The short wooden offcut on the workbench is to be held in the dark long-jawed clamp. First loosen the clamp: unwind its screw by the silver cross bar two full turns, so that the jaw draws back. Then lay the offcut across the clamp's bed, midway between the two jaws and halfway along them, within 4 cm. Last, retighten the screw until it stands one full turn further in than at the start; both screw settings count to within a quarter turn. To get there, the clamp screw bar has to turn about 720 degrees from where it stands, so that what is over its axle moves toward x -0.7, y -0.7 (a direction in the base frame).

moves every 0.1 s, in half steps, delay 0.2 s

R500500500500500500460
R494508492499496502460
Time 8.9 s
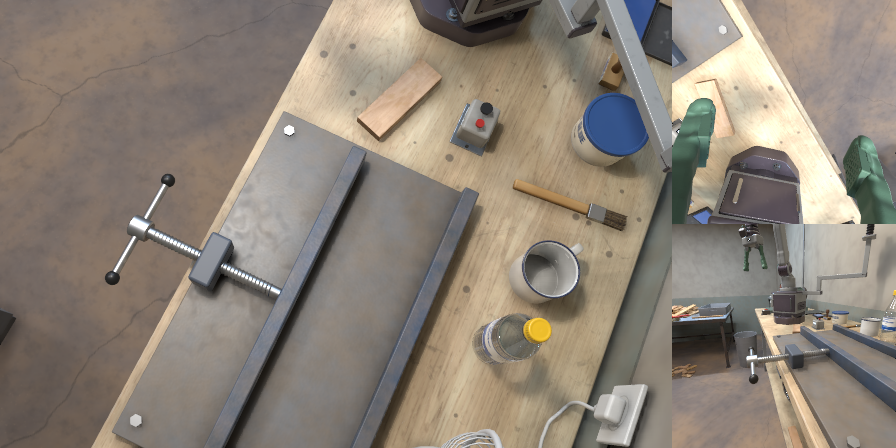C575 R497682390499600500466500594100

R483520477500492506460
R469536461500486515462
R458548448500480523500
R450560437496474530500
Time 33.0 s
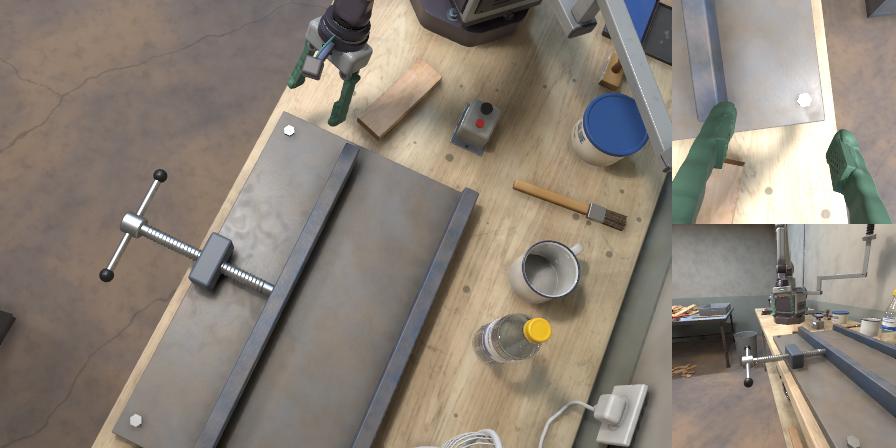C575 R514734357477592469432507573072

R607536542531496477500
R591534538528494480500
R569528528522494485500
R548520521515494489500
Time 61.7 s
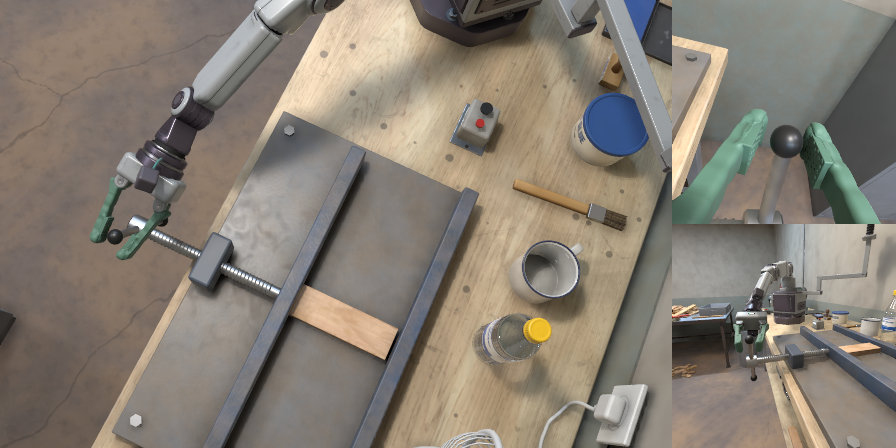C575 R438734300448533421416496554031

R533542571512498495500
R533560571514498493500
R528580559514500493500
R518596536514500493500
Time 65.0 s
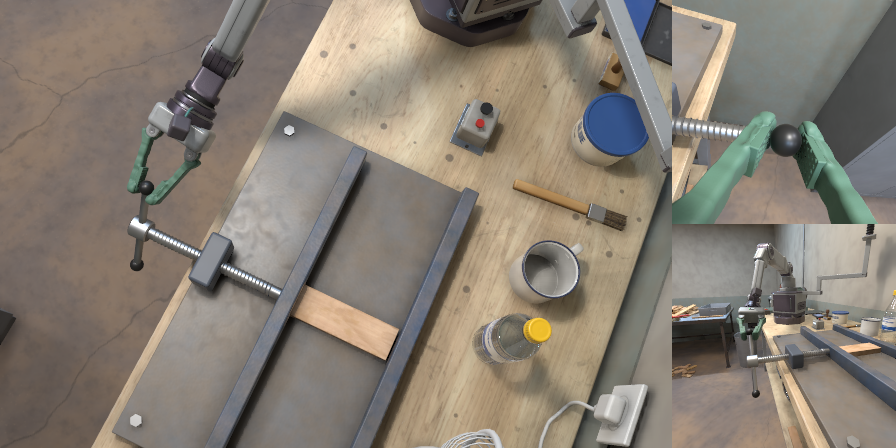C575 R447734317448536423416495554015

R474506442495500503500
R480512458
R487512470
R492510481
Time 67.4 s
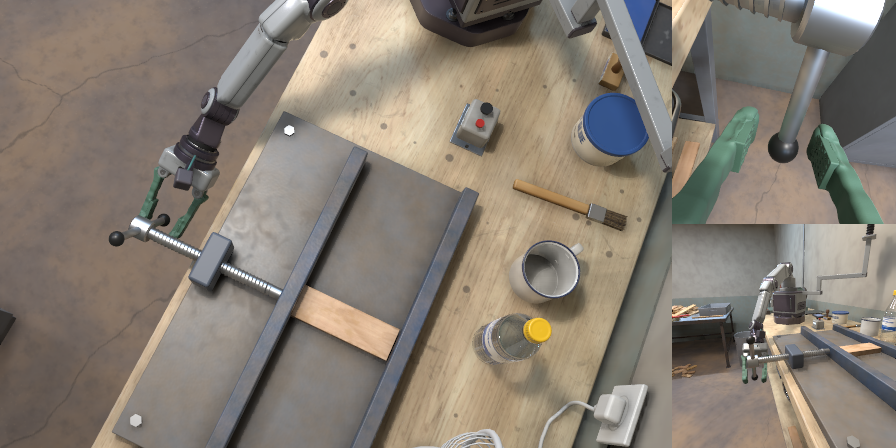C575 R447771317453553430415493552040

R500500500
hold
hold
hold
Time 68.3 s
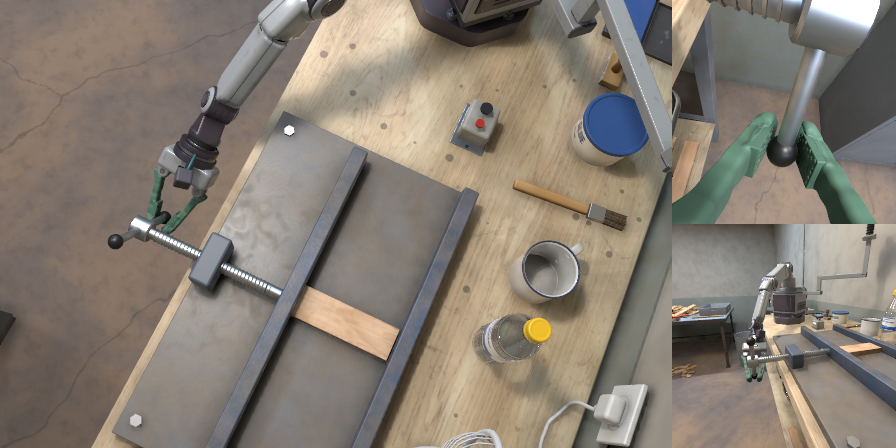C575 R447770318453553430415493552013

R521444539496500501500
R518424534491500504500
R511410520488500505500
R502404501486502507500
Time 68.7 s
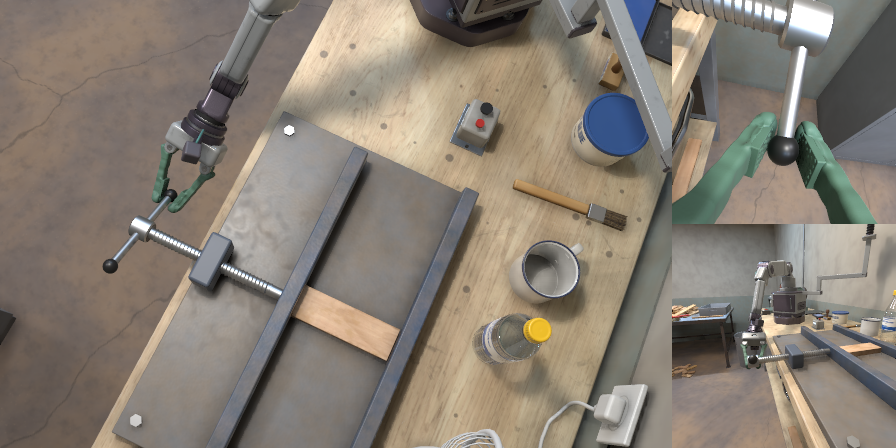C575 R451761325452552429415493552014

R491408477484502506500
R482414456482502506500
R472428435483502508500
R463444418485502509500
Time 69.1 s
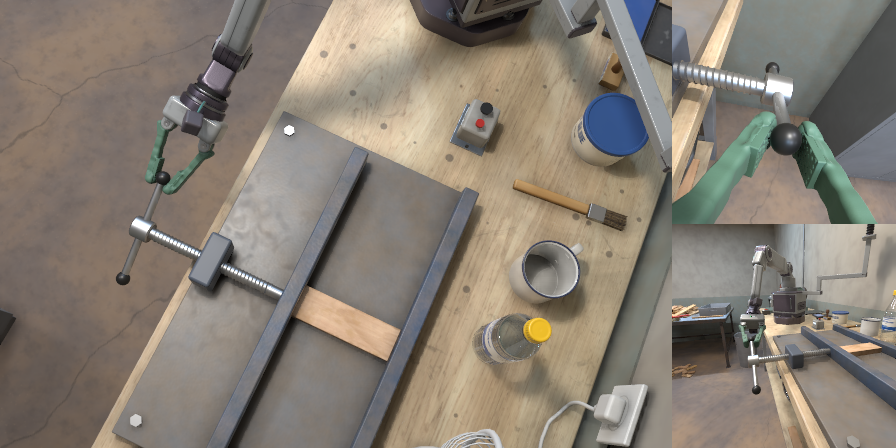C575 R451743325450543425416494553015

R463470420488500505500
R467492427
R474504442495500503500
R480510458
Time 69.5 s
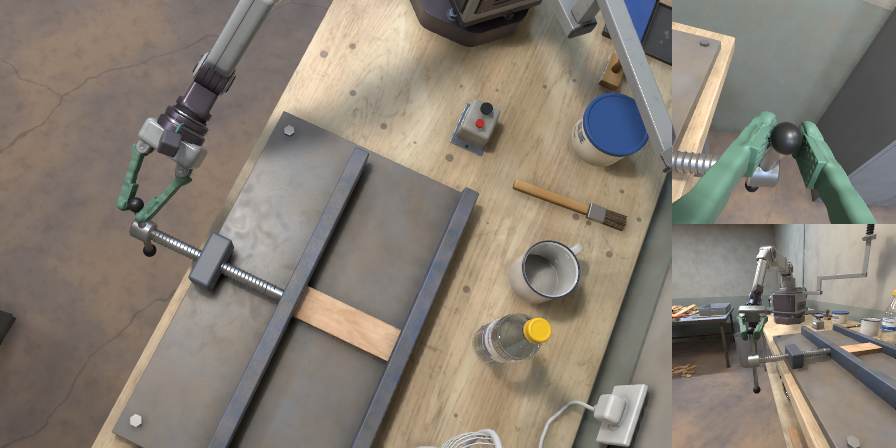C575 R444732310448534422416495554015

R487510470
R492506481
R496502491500502500514
hold
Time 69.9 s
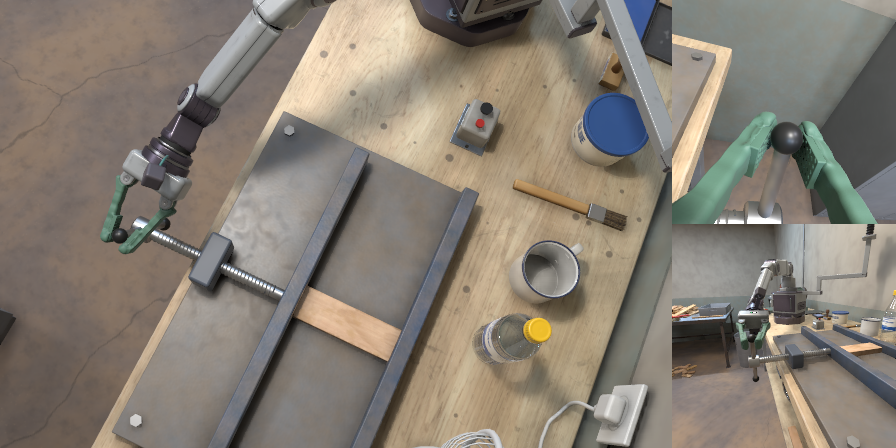C575 R440734300448532421416495554014

hold
hold
R504506509501500498513
R513514528503498497500
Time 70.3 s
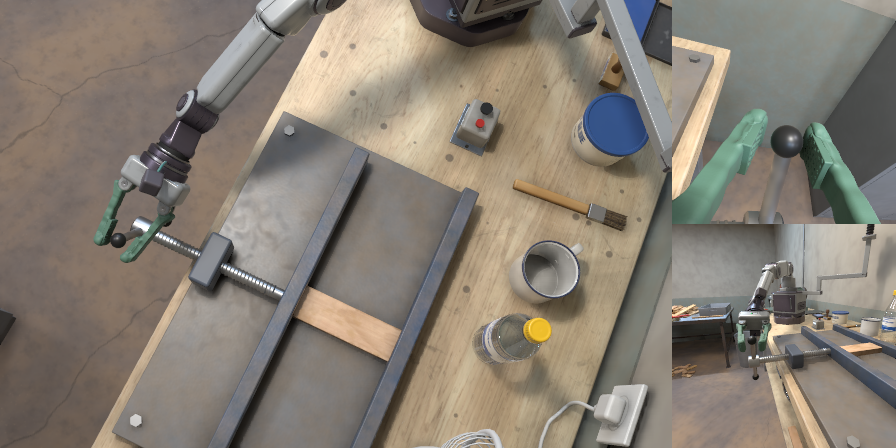C575 R439734299447532422416495554028

R522524549507498498500
R530538568512500495500
R534554575514500493500
R531574564514498493500
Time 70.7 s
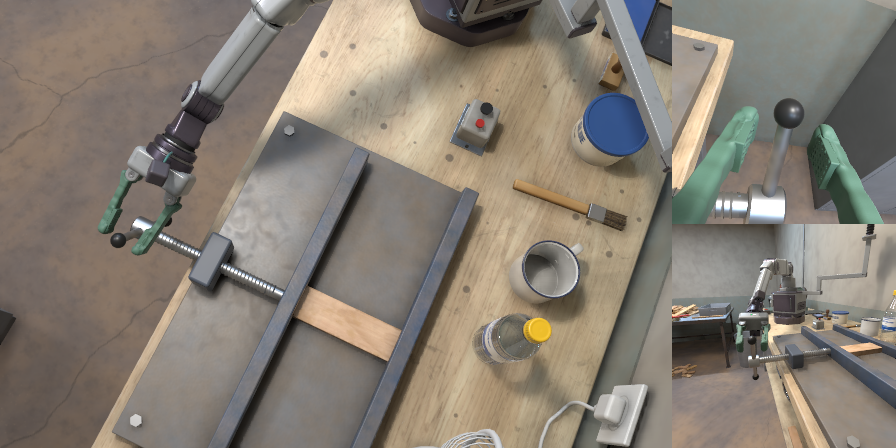C575 R442737305448535422416495554041

R522592543514498493500
R510604519515500491500
R500598500512500493500
R498580491510498494500
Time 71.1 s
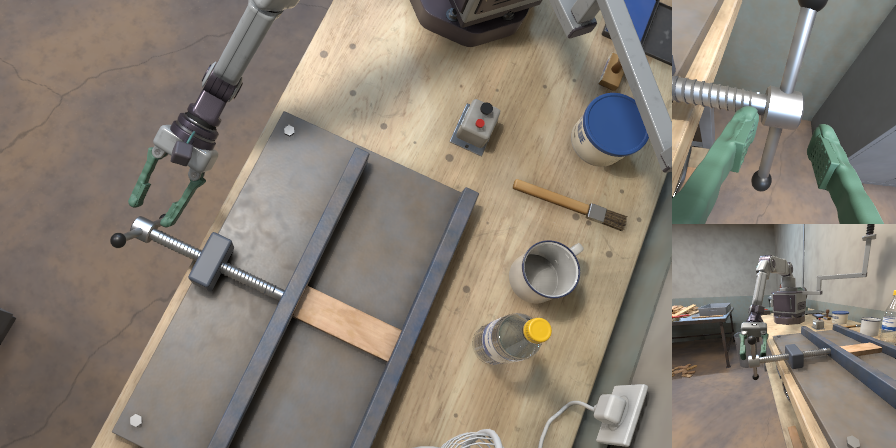C575 R448753318451545426415494553041

R496554491509500496500
R497526495
R499508498
hold
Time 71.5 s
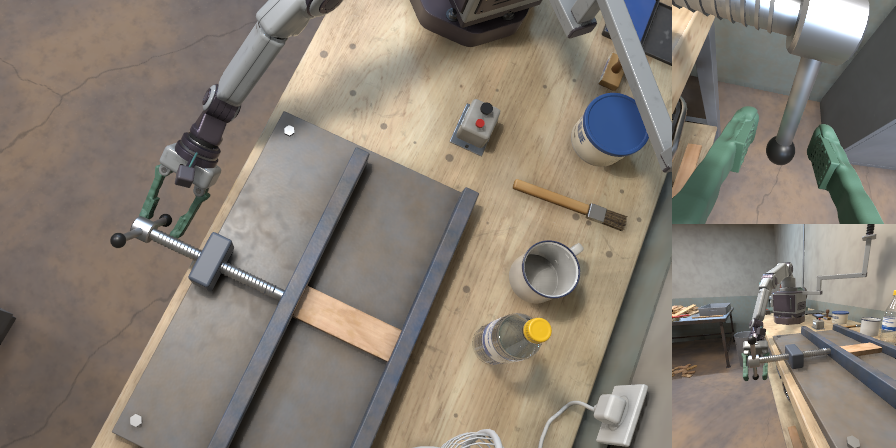C575 R448770317453553430415494552041

R500500500500500500469
hold
hold
hold
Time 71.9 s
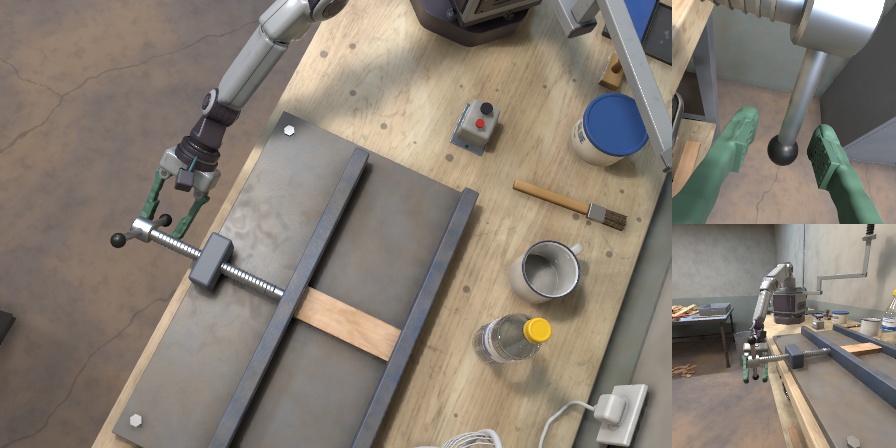C575 R447771317453554430415493552041

hold
hold
R501498502
R508492510
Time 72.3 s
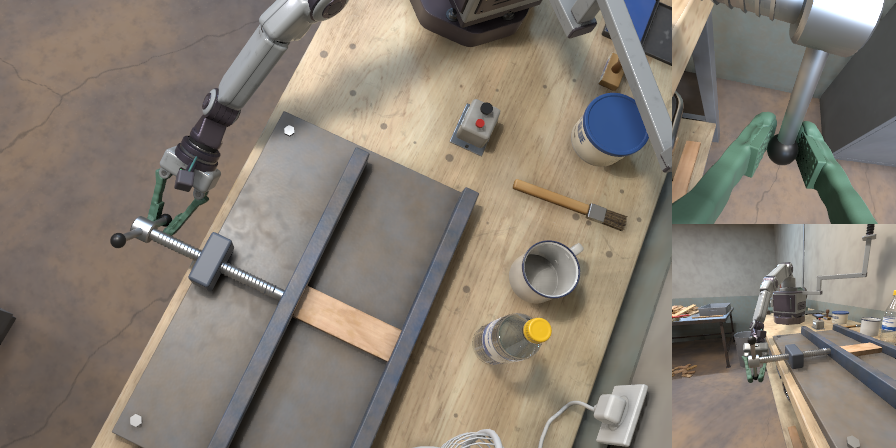C575 R447771317453554430415493552014

R510488519
R510486517
R507490512
R502494507
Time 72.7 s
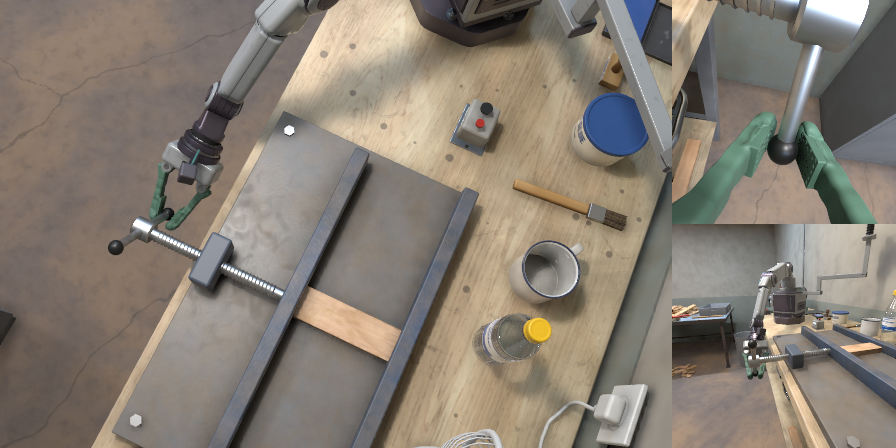C575 R449769319453554430415493552015

R501498502
hold
hold
hold
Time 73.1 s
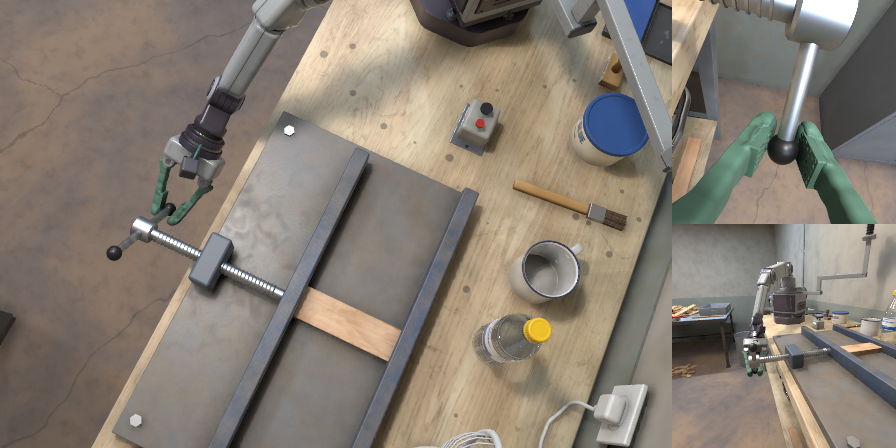C575 R449768321453554430415493552014

R503496505
R504494507
R504492507
R504492507
R504492507498500501500
R504492507
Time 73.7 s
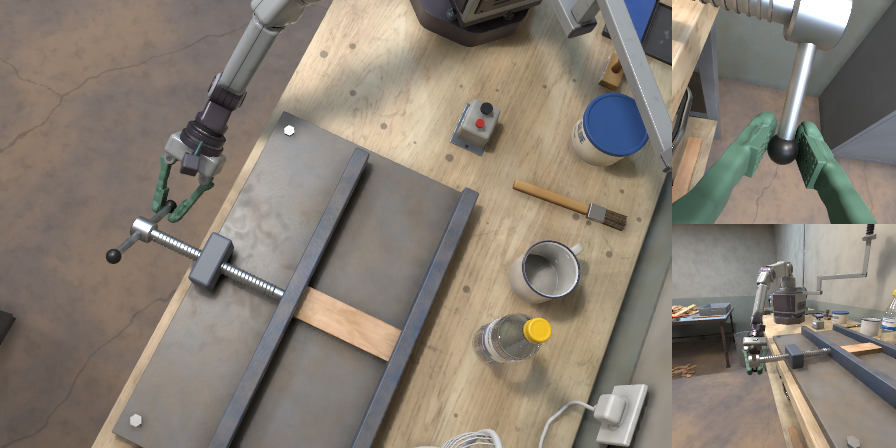C575 R450767322453554430415493552014

R506490508
R506490510
R506490508
R506490508
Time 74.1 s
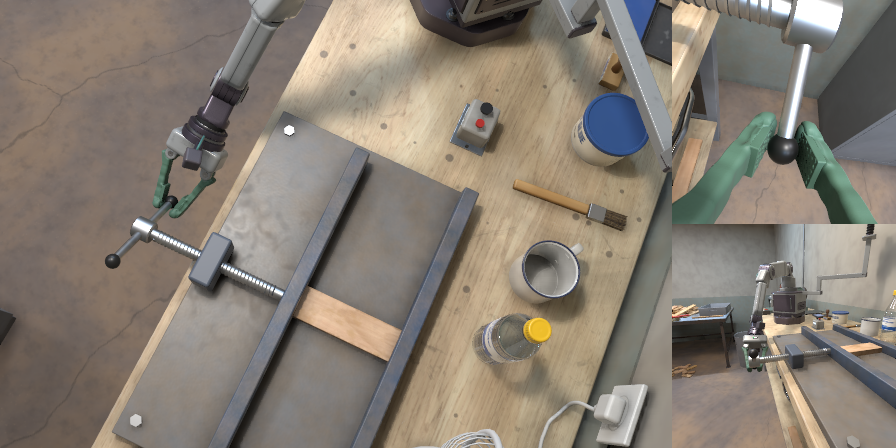C575 R451765323452553430415493552014

R500500500
R500502500
hold
hold
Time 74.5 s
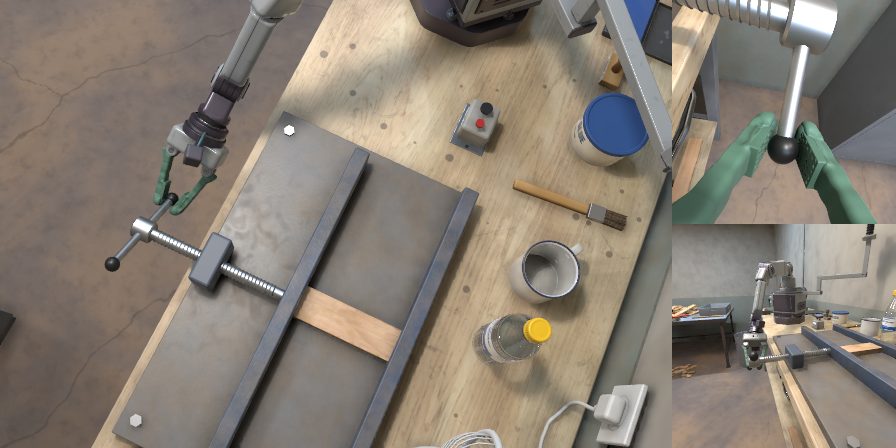C575 R451764324452553429415493552014

hold
hold
R502502501500500500515
hold
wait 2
